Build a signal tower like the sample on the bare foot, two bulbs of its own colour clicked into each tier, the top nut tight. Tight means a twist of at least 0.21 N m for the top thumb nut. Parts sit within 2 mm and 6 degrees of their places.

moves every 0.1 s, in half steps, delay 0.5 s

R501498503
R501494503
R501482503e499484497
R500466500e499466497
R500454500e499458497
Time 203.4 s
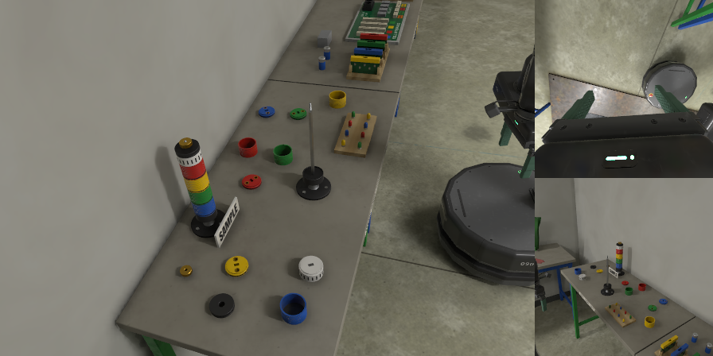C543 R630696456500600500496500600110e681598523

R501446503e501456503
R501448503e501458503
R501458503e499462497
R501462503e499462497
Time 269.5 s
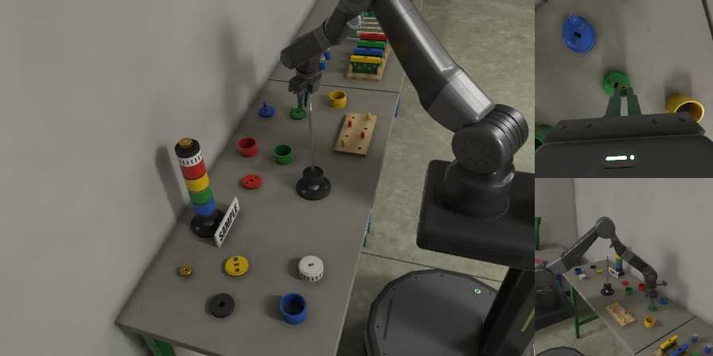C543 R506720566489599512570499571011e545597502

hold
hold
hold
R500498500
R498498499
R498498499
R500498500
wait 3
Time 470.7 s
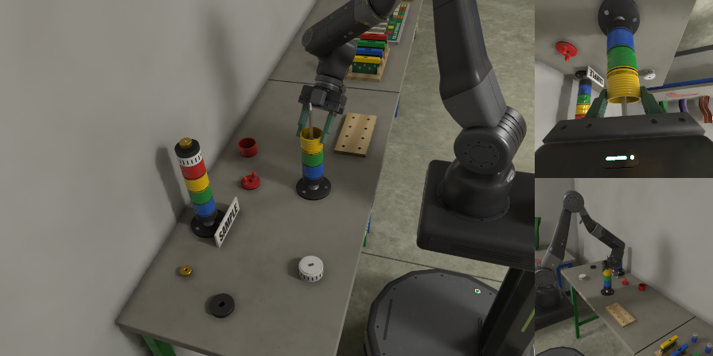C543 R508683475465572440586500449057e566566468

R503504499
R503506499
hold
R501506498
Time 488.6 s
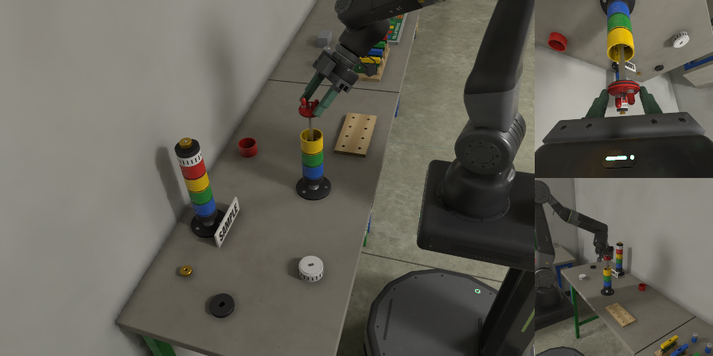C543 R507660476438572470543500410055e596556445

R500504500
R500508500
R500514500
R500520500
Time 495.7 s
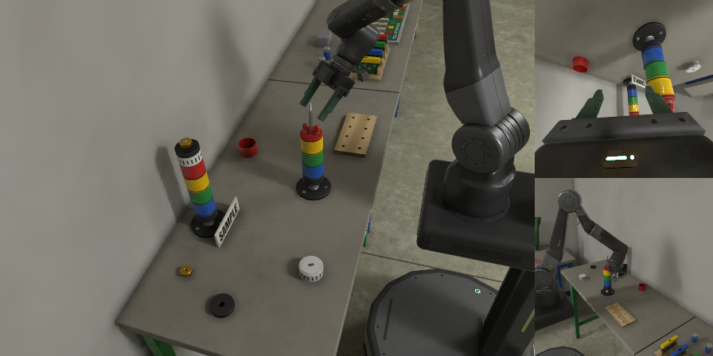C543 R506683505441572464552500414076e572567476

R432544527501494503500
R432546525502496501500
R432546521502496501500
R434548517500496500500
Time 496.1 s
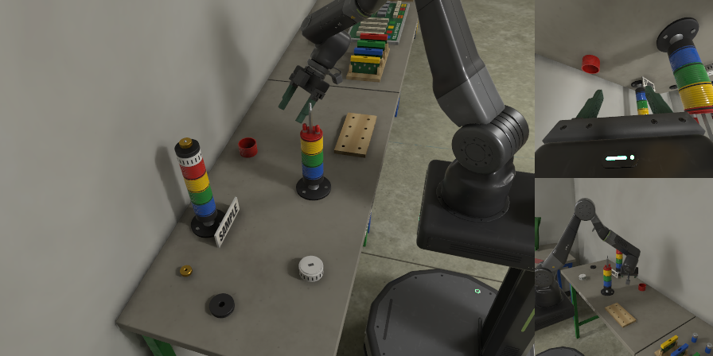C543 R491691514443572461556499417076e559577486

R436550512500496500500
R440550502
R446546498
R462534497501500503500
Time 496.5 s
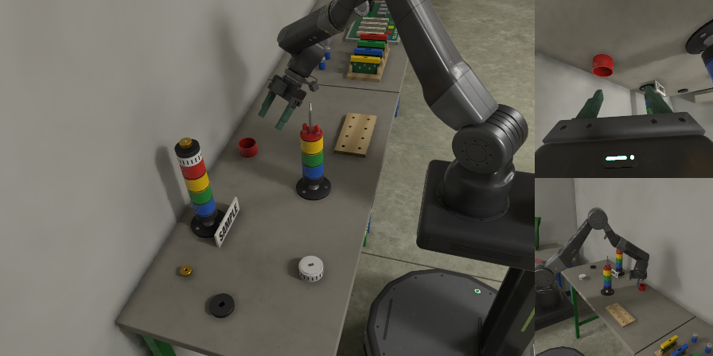C543 R473703520445572458560500420076e546589494

R477522497
R490508498502500501500
hold
R501498498500500500500
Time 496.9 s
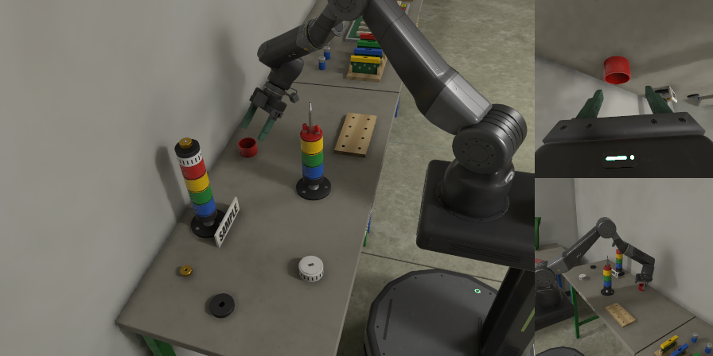C543 R462713522446572457562499421076e536602497

hold
hold
hold
hold
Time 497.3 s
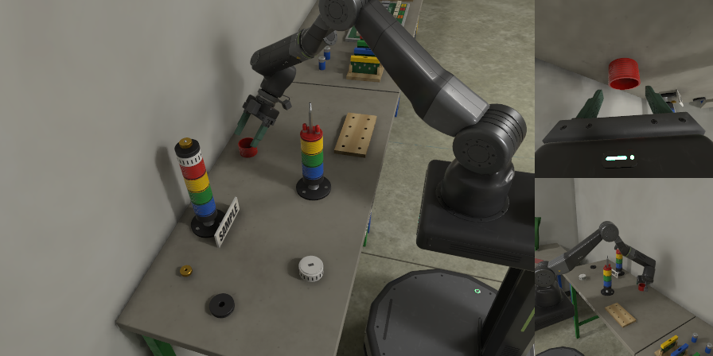C543 R458716521445572457562500422076e533605498

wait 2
R502502496500500500503
R502506496500500500496
R502512494
R502516494500498500494
R502520496
R501520498500500500489
R501516498
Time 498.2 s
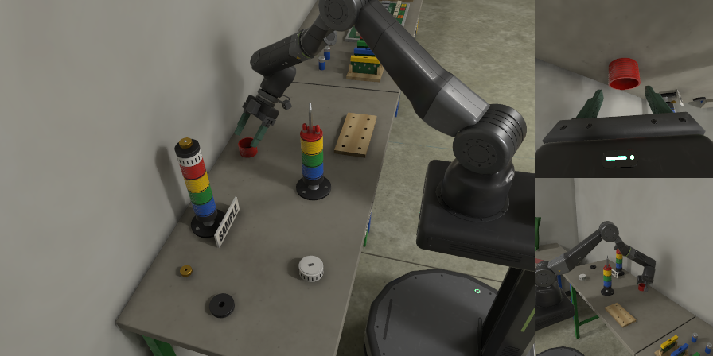C543 R458717521446572457562500421076e533606498

R501510498
hold
hold
R501498498502500501482
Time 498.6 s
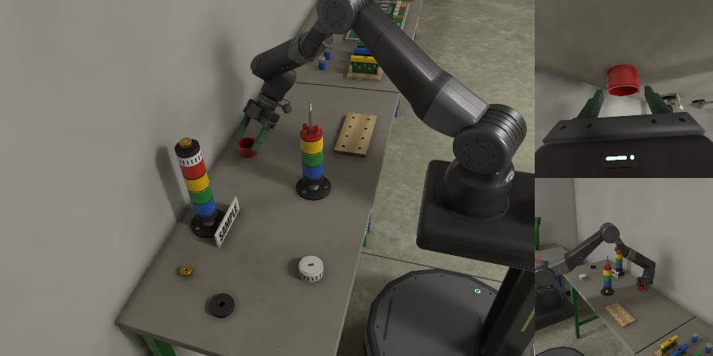C543 R458721521446572456563499422068e532609499

hold
R502498496
hold
R501498498500500500492
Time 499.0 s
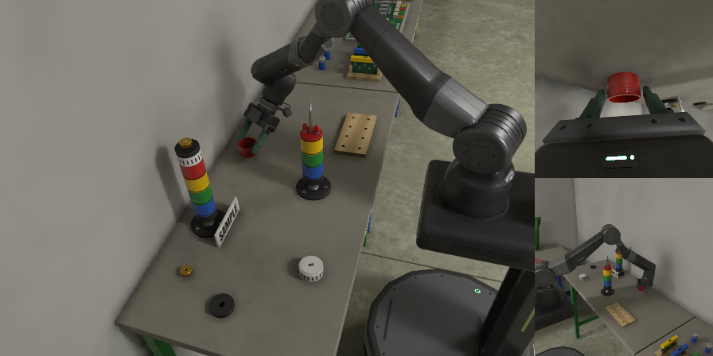C543 R458723521446572456562499422068e531610500

R501498498500500500490
hold
hold
hold
hold
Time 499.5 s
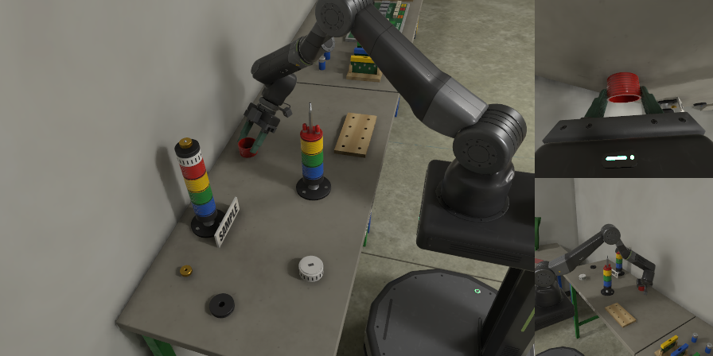C543 R458723521446572457562500422057e531609499

hold
R503496497
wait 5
R501498498
hold
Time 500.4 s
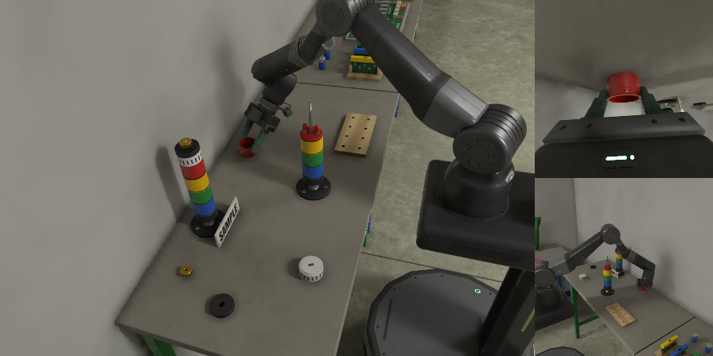C543 R459723521446572457562500422057e531609499

hold
R501488498
R501474498
R506452496
R509434493
R514422489
R519420482
R526420476
R529422473
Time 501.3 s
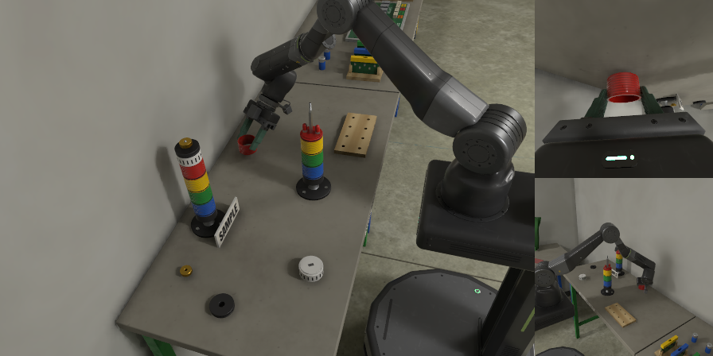C543 R459717521446572457562500422057e533605498

R533426469
R537430466
R537430464
R538432462
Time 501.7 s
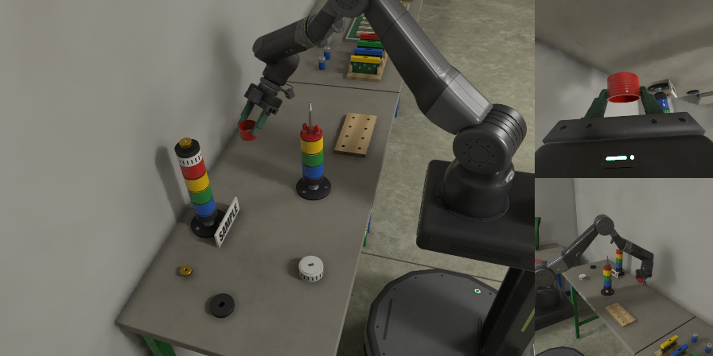C543 R463700517446572457562500422057e540592491

R540432463
R540432463
R536430463
R533428464
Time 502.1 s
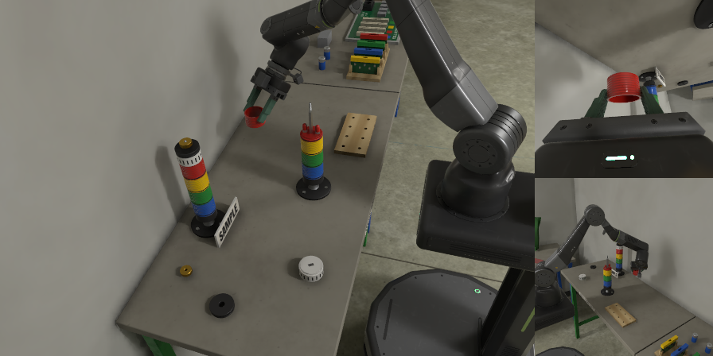C543 R470685510446572457562500422057e550580483

R533428464
R535430465
R537432464
R542436459
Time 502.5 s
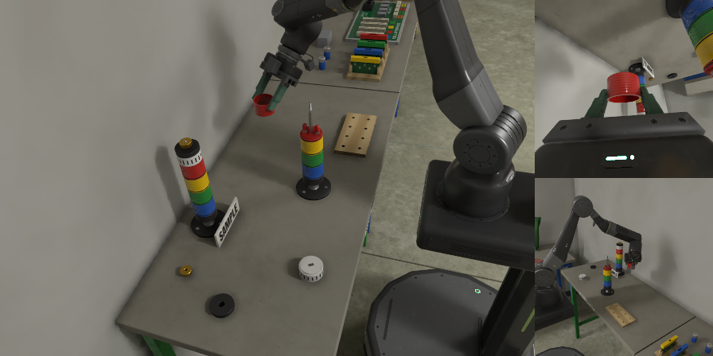C543 R479669502446572457562500422057e562569473

R549448453
R555464448
R561478444
R563490440
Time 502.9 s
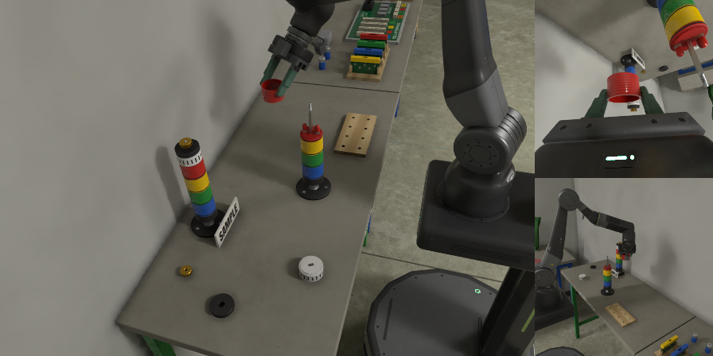C543 R486654495446572457562500422057e574562462

R555514448
R542538459
R522556479498500499500
R505564493
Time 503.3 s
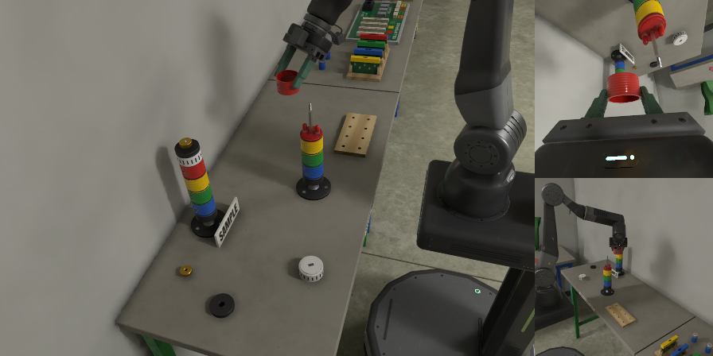C543 R498646484445572457562500422057e588557451

R499564502
R499556502
R500544500
R501532498
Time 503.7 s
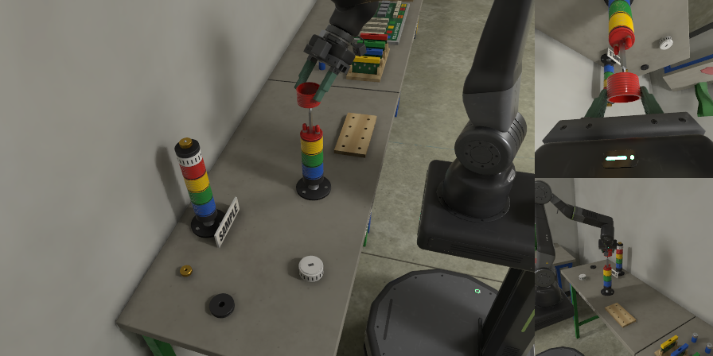C543 R507653475445572457562500422057e594556447

R503526499
R502522501
R500516500
R500512500
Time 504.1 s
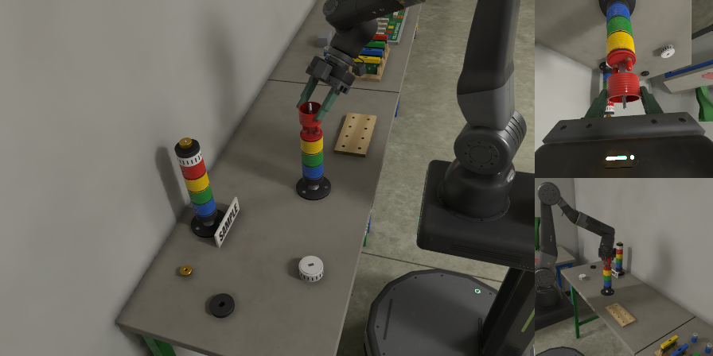C543 R507665475446572456562500422057e586557453

R501508498
R501504498
hold
hold
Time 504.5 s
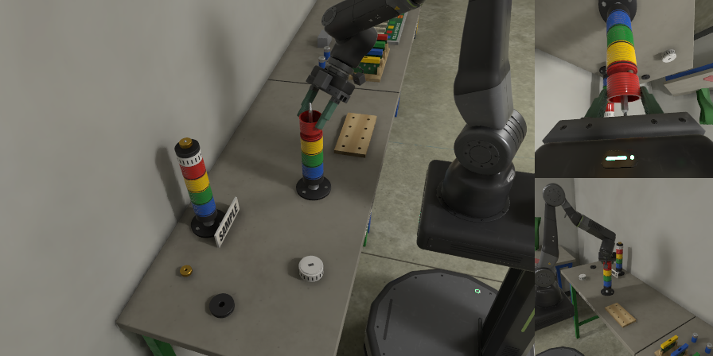C543 R507670475446572456562500422057e583558455

hold
hold
hold
hold
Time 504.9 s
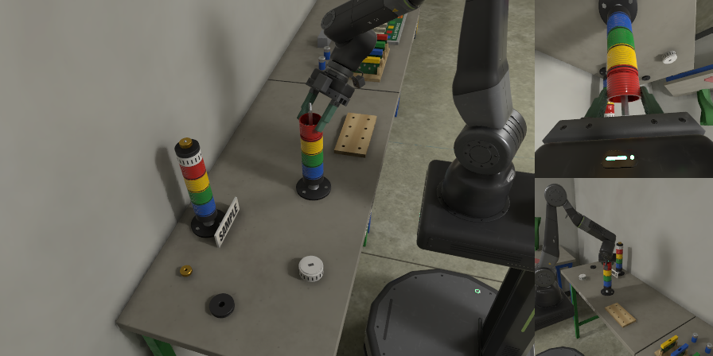C543 R507672475446572456562500422057e582559456

hold
R503500499
R503502499
R503504499
R502504501
R502504501
R501504498
R501508498
R501510498
hold
R501508498
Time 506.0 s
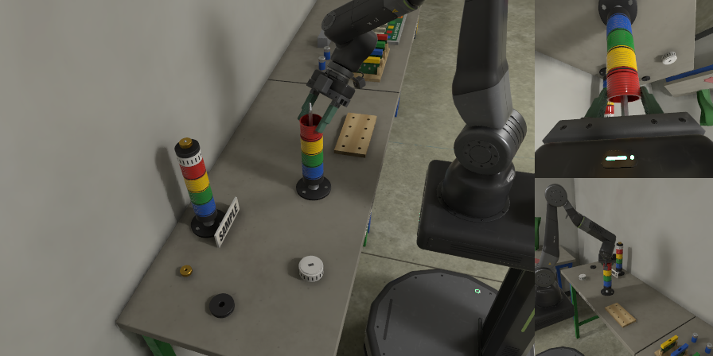C543 R507673475446572456562500422057e581559456

hold
hold
hold
hold
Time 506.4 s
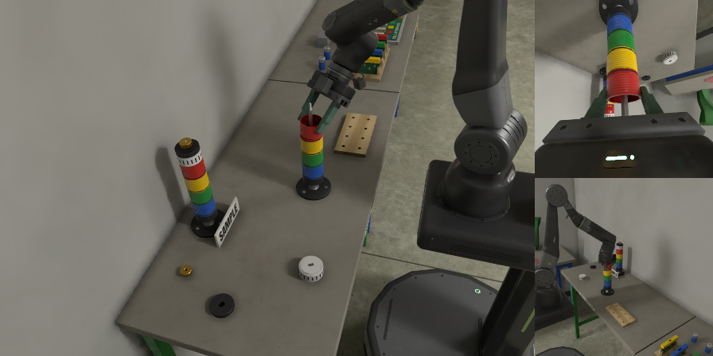C543 R507673476445571456562500422057e581559457

hold
hold
hold
R499506497
R500504496
hold
R498504495
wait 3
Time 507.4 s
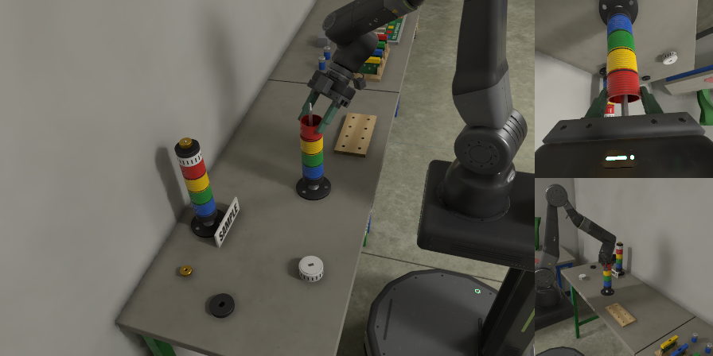C543 R507673476445571456562500422057e581559457

R499504497
R499506497
hold
hold
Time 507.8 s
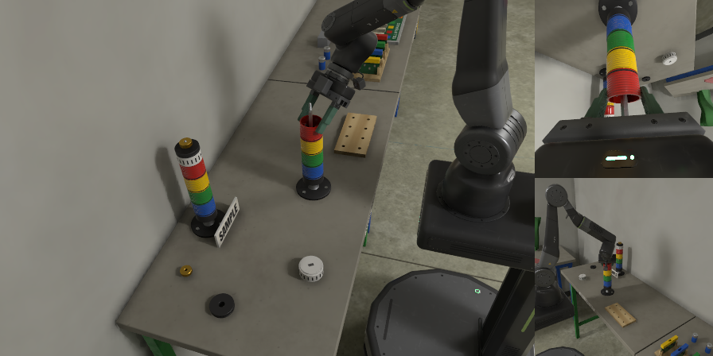C543 R507673475446572457562500422057e581559456

hold
hold
hold
hold
hold
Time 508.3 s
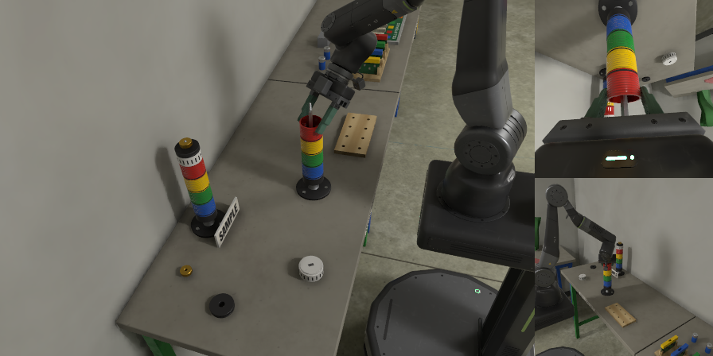C543 R507673475446572457562500422057e581559457

hold
R499504497500500500514
R501502498500500500519
R500500500
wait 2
R503498499
R506498502
R512498507
R524496515
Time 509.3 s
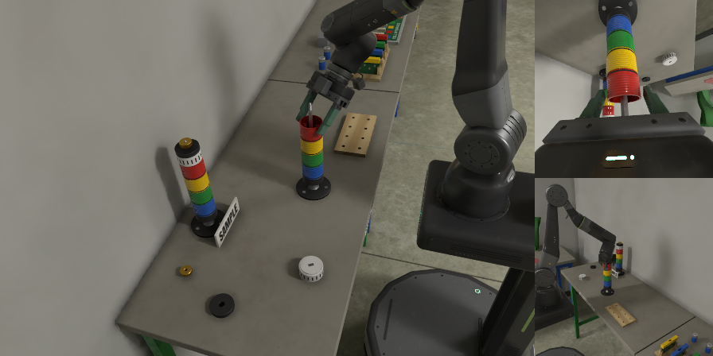C543 R507673475446572457562500422076e581559457

R532496521
R535496524
R531496524
R522496518
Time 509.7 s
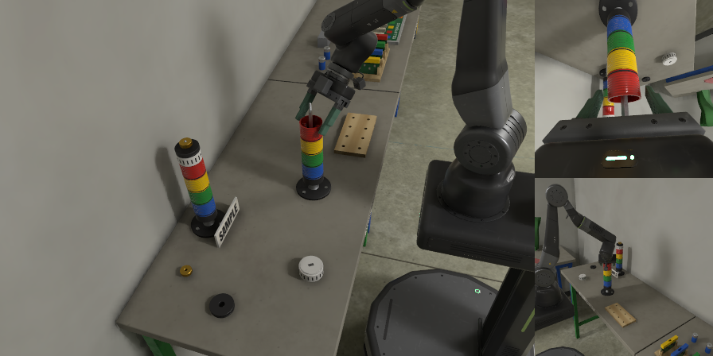C543 R508673476446572457562500422076e581559457

R515496511
R508498506
hold
hold
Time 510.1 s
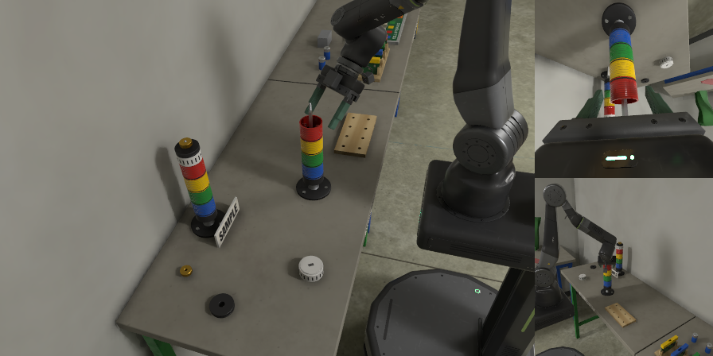C543 R515672481446572457562500422076e584559458

hold
hold
hold
hold
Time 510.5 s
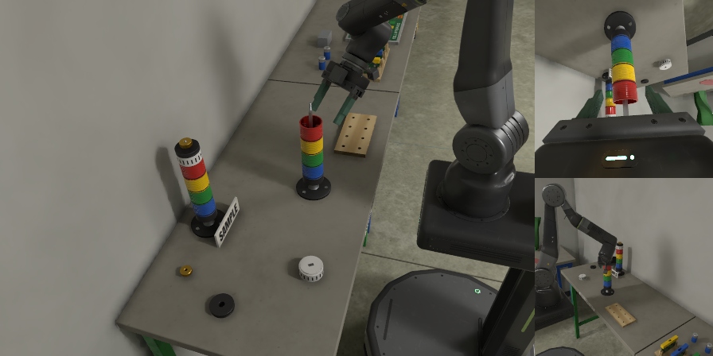C543 R517672483446572457562500422076e585558458

R500502500
hold
hold
R501498498
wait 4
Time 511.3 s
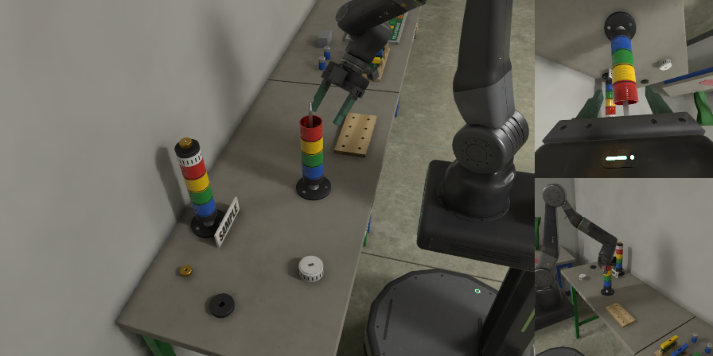C543 R517672483446572457562500422076e585559458

hold
R511500496
R525498493
R543496486
R555496478500498500500
R552498460500496500500
R541500441500496500500
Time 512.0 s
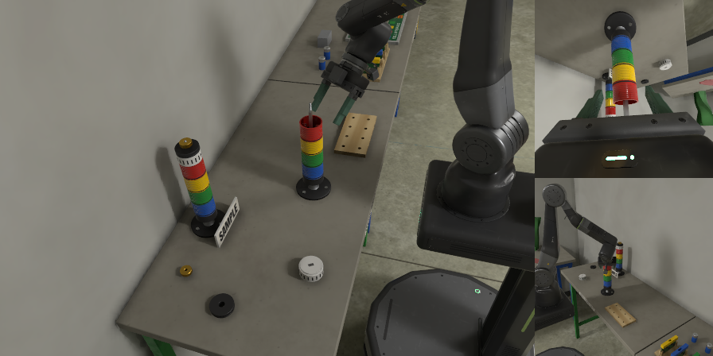C543 R518672483446572457562500422076e585558458

R521506426500496500500
R505510419500496500500
R495512417
R493514416500498500500
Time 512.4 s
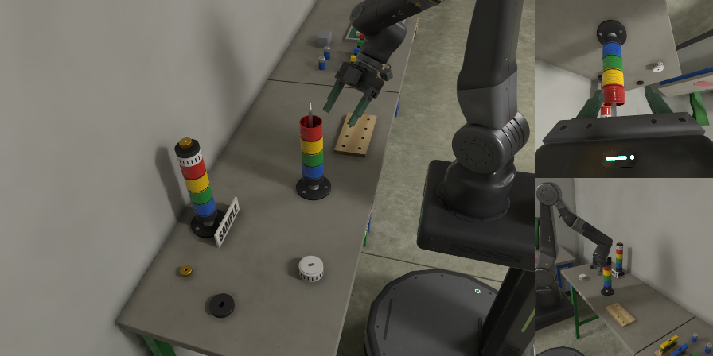C543 R528672478446572456563500423076e592557453

R492516418500498500500
R489520419500498500500
R484524426
R478528430
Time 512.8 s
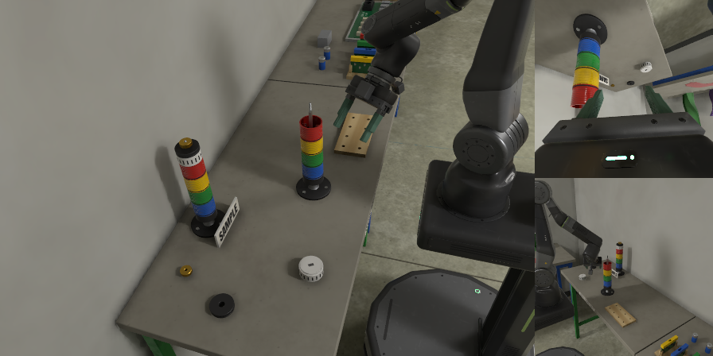C543 R530674461447572455565500424076e597556445

R470536434
R463542440
R460546446498502499500
R460548448
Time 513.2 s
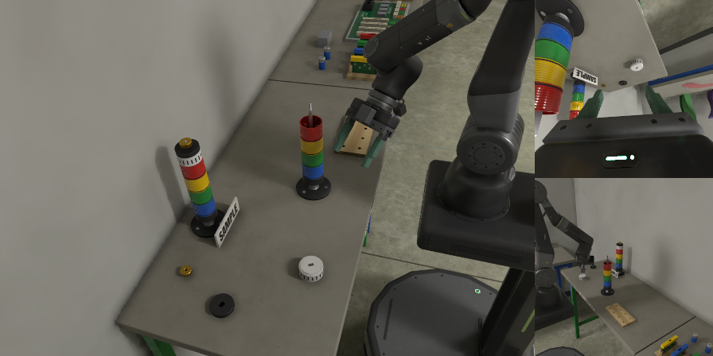C543 R528678443448572455566500425076e599555442

R460550448
R458550447499502502500
R459552449
R461554450
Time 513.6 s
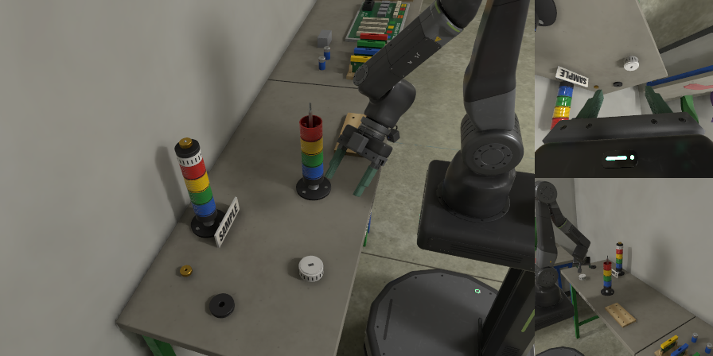C543 R521687429448572455566500424076e584557444

R462556453
R464556456500502500500
R467554460
R470548463
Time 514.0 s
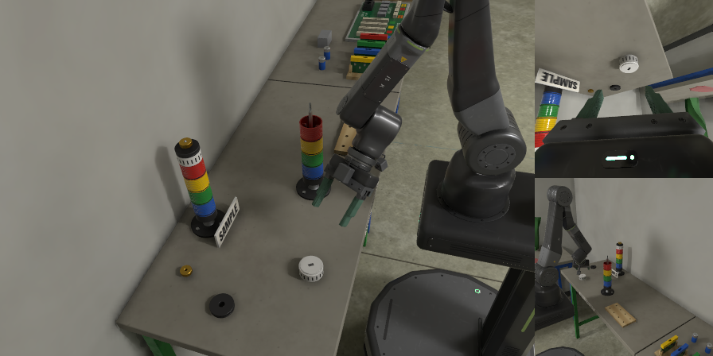C543 R512699418447572455565500424076e562564444

R477534473
R487520485499502502500
R495508496
R500502500
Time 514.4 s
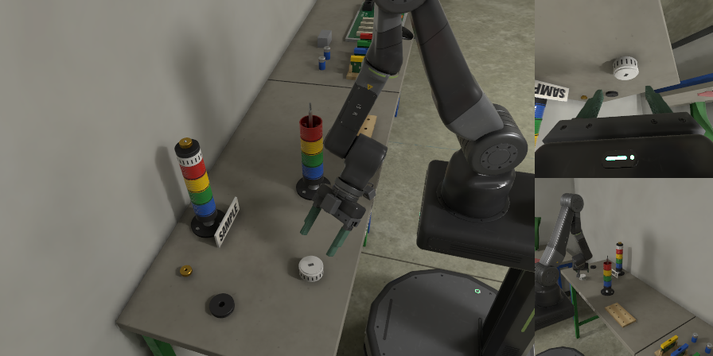C543 R504711407447573456564500423076e542575441

hold
hold
hold
hold
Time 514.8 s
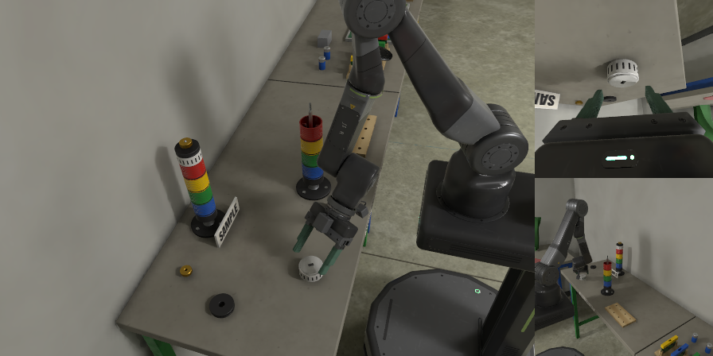C543 R500717403446572456563500423076e534580439

R501498503
hold
hold
hold
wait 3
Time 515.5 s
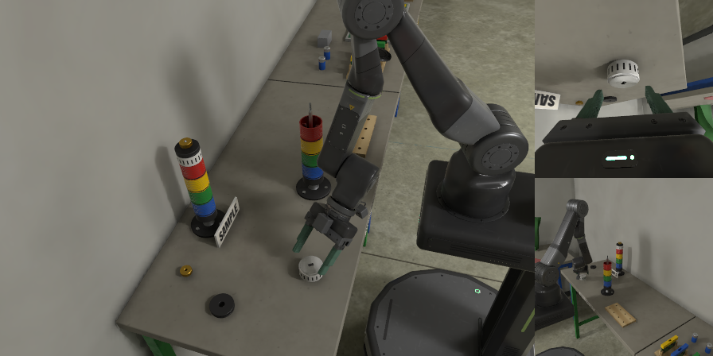C543 R500717404446572456563500423076e534580439

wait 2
R504502502500500500503
R504508500500500500496
R503514499
R500520500500500500494
R502524501
R502522501500500500489
R503516499
R503510499
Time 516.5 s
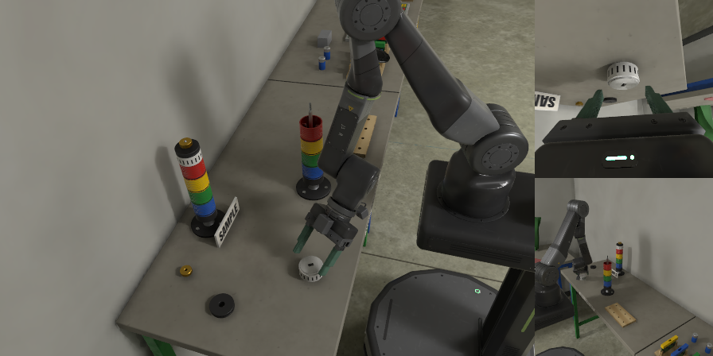C543 R500718404446572456563500423079e532582439

hold
hold
R502498501499500502482
hold
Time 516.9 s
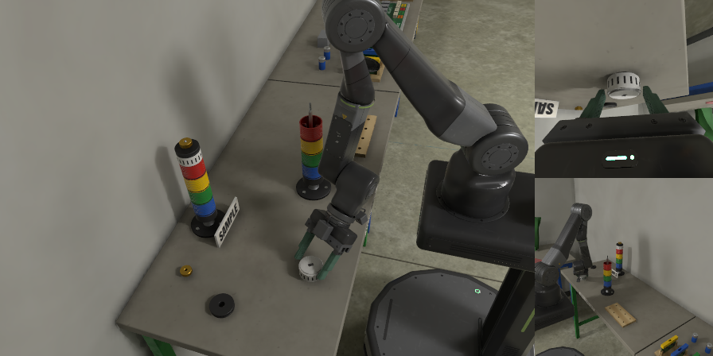C543 R500723404446572456563500423068e526587440

hold
hold
R502500501500500500490
hold
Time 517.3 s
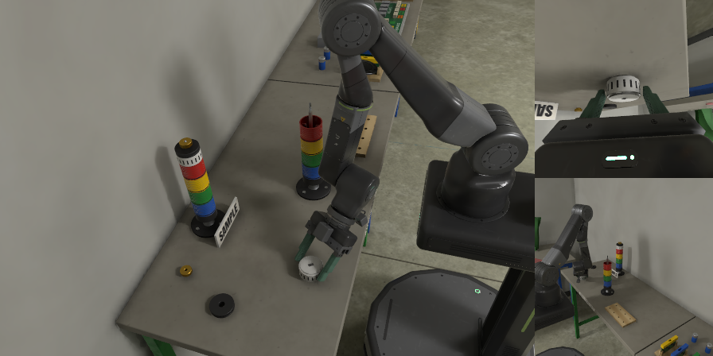C543 R500724403446572456563500423058e526588440

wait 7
R504488502500498500500
R504476502500496500500
R504456502500492500500
R506440502500486500500
R508428512500482500500
R507426525500478500500
R506428535500474500500
